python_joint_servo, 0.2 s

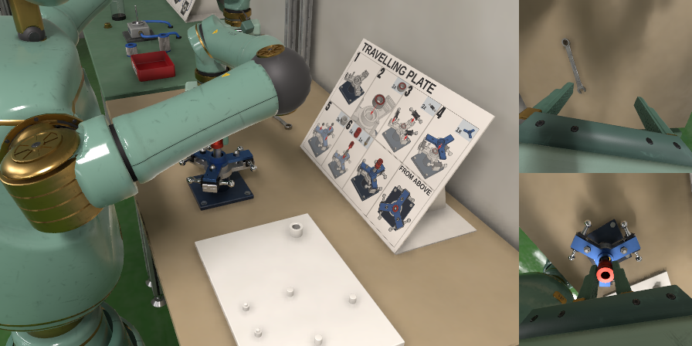R joints 113 1 -97 98 -108 98 -7, 387 70 120, 0 0 -100, 95 -31 0, 25. L joints 123 51 -117 83 137 -101 130, 553 362 140, 0 0 -100, -95 32 0, 110. Torso joints 280. Base. Camera 107 -796 640, 33 76 -56, 92 -40 0
right.servo_j([1.968, 0.017, -1.688, 1.713, -1.886, 1.717, -0.116])
right.gripper.move(0.025)
left.servo_j([2.152, 0.894, -2.035, 1.446, 2.387, -1.769, 2.277])
left.gripper.move(0.110)
torso.move(0.280)
base.move(0.000, 0.000, 0.000)

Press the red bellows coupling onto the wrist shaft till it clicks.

right.servo_j([1.966, 0.018, -1.690, 1.714, -1.887, 1.715, -0.116])
right.gripper.move(0.000)
left.servo_j([2.152, 0.893, -2.035, 1.445, 2.387, -1.769, 2.277])
